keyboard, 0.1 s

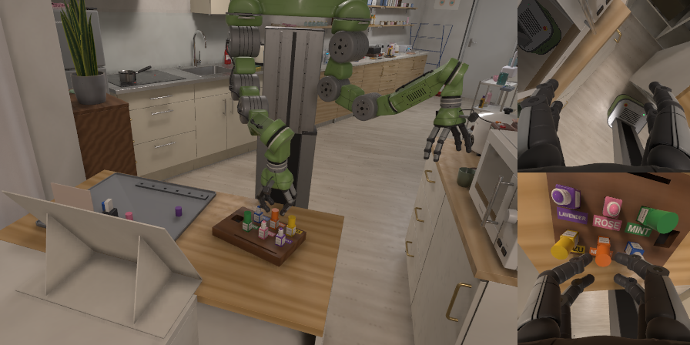R 79 573 948, 7 98 17, -93 0 37, 31, tips 18 -23 146, 18 24 146, -18 23 146, -18 -23 147. L 638 419 1071, 14 98 -15, -91 6 -41, 126, tips 18 74 147, 18 -74 147, -18 -74 147, -18 74 147. Base. Camera 672, 2 43 90, 100 -4 0

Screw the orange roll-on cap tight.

R> x1 thumb 0 1 0 ring 0 1 0
